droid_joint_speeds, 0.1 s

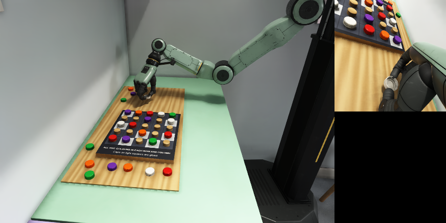R joints 16 39 75 34 -96 -58, 730 -57 33, 0 0 -100, 63 78 0, 14, tips 22 33 128, 23 78 131, 8 53 80, -13 50 71. Torso joints 539. Base. Camera 672 979 527, -4 -87 -48, -100 4 1

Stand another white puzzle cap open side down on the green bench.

[-0.13, -0.08, 0.38, 0.09, -0.31, 0.06, 0.90, 0.000, 0.000, 0.000, 0.000, 0.000, 0.000, 0.000, 0.000, 0.000, 0.000, 0.000, 0.000, 0.000, 0.000, 0.000, 0.00]
